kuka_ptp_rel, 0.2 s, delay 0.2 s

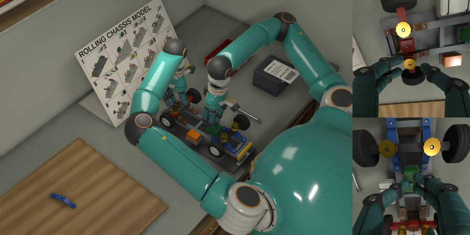R joints 119 53 -72 119 104 -90 -3, 390 -52 111, 1 1 -100, -8 100 1, 5, tips 0 -12 146, 12 11 147, -12 11 147. L joints 123 36 -76 78 -78 94 -119, 526 -10 127, 0 0 -100, -99 14 0, 31, tips 0 24 145, 12 -24 147, -12 -24 147. Torso joints 404. Base. Camera -257 808 1315, 46 -49 -74, -73 -68 -1

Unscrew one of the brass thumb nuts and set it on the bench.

R: GRIP(18.1)
R: SET_index({index_x 0.0, index_y -1.0, index_z -0.9})
R: SET_middle({middle_x 0.0, middle_y -0.9, middle_z -0.9})
L: PTP_REL {A1 -0.57, A2 0.06, A3 0.06, A4 0.44, A5 -0.54, A6 -0.33, A7 -3.69}
